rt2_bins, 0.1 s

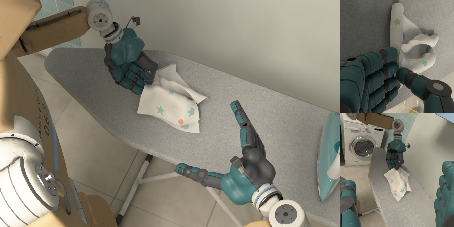R 460 -152 1205, -14 93 -34, 90 26 34, 156, tips 0 -96 181, 43 93 184, 14 93 184, -14 93 184, -43 93 184. L 436 242 957, 38 -38 -84, 59 -60 54, 0, tips 0 11 178, 43 -10 183, 14 -10 183, -14 -10 183, -43 -10 183. Camera 113 -587 2240, 23 46 -86, 92 -38 5

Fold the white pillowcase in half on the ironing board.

0 128 128 128 128 128 128 0 128 128 128 128 128 128 128 128 128 128 128 128 128 128 128 122 134 125 129 128 128 254 128 128 128 128 128 128 128 128 128 128 128 128 128 128 128
